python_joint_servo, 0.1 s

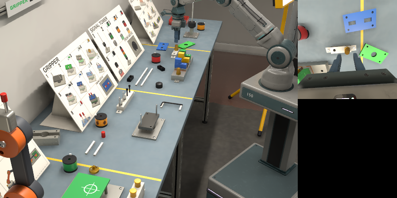R joints 76 47 -22 70 17 66 -38, 83 -630 81, 0 0 -100, -87 -49 0, 35. Torso joints 480. Base. Camera 1655 760 899, -60 -62 -50, -72 70 0
arm.servo_j([1.328, 0.825, -0.378, 1.214, 0.301, 1.160, -0.661])
arm.gripper.move(0.035)
torso.move(0.480)
base.move(0.000, 0.000, 0.000)

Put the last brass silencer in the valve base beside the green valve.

arm.servo_j([1.327, 0.843, -0.373, 1.221, 0.306, 1.135, -0.660])
